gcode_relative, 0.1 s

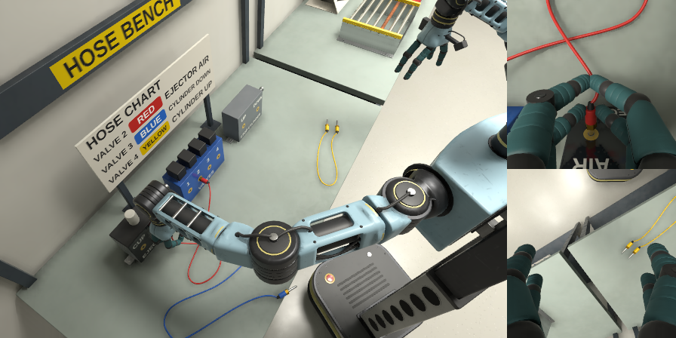R 404 -177 315, 0 0 -100, 0 100 0, 112, tips 19 -66 131, 19 66 131, -19 66 131, -19 -66 131. L 366 673 65, 0 0 -100, -49 87 0, 0, tips 19 4 132, 19 -7 132, -19 -13 131, -19 12 130. Base. Camera -44 647 913, 49 -28 -82, -48 -87 1

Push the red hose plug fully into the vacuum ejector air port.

T2 M100 (thumb) 0.0 -1.7 -1.5
T2 M100 (index) 0.0 2.4 -3.2
T2 M100 (middle) 0.0 1.7 -3.1
T2 M100 (ring) 0.0 -2.3 -3.2
